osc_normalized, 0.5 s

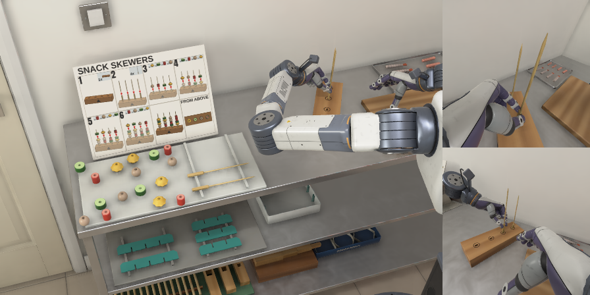R 468 117 153, -1 48 -88, 95 28 14, 96, tips 15 -12 123, 21 106 124, 4 106 125, -13 107 122, -28 104 102. L 608 258 94, -11 -71 -69, -98 19 -4, 0, tips 16 -35 124, 16 -56 126, 7 -45 63, -10 -43 56, -22 -42 50. Base. Camera -885 645 1261, 72 -1 -69, -2 -100 -1

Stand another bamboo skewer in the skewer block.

[0.000, 0.000, 0.000, 0.000, 0.000, 0.000, -1.00, 0.000, 0.000, 0.000, 0.000, 0.000, 0.000, 0.000, 0.000, 0.000, 0.000, 0.000, 0.000, 0.000, 0.000, 0.000, -0.001, -0.005, -0.033, 0.000, 0.000, 0.000, 1.00, 0.000, 0.000, 0.000, 0.000, 0.000, 0.000, 0.000, 0.000, 0.000, 0.000, 0.000, 0.000, 0.000, 0.000, 0.000, 0.000, 0.000, 0.000]
